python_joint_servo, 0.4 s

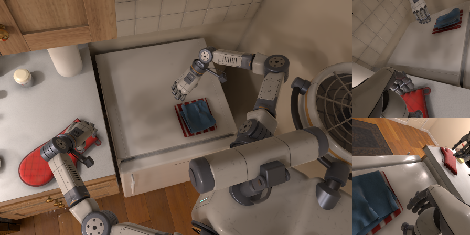R joints 24 86 -49 92 122 -58 -90, 333 -363 93, 1 -8 -100, 24 97 -7, 28, tips 15 25 124, 21 68 125, 4 68 125, -13 69 122, -28 71 109. L joints 75 18 -75 48 105 -70 -65, 541 36 155, 0 1 -100, -5 100 1, 48, tips 15 -16 124, 21 -78 125, 4 -79 126, -13 -79 121, -28 -81 109. Torso joints 680. Camera 228 232 1252, 7 -38 -92, -86 -48 14
right.servo_j([0.423, 1.509, -0.862, 1.603, 2.132, -1.008, -1.563])
right.gripper.move(0.028)
right.move_thumb(0.015, 0.025, 0.124)
right.move_index(0.021, 0.068, 0.125)
right.move_middle(0.004, 0.068, 0.125)
right.move_ring(-0.013, 0.069, 0.122)
right.move_little(-0.028, 0.071, 0.109)
left.servo_j([1.306, 0.311, -1.311, 0.845, 1.837, -1.220, -1.126])
left.gripper.move(0.048)
left.move_thumb(0.015, -0.016, 0.124)
left.move_index(0.021, -0.078, 0.125)
left.move_middle(0.004, -0.079, 0.126)
left.move_ring(-0.013, -0.079, 0.121)
left.move_little(-0.028, -0.081, 0.109)
torso.move(0.680)

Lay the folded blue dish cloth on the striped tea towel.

right.servo_j([0.337, 1.614, -0.927, 1.727, 2.271, -0.717, -1.411])
right.move_thumb(0.015, 0.026, 0.124)
right.move_index(0.020, 0.068, 0.125)
right.move_little(-0.027, 0.071, 0.109)
left.move_little(-0.027, -0.081, 0.109)
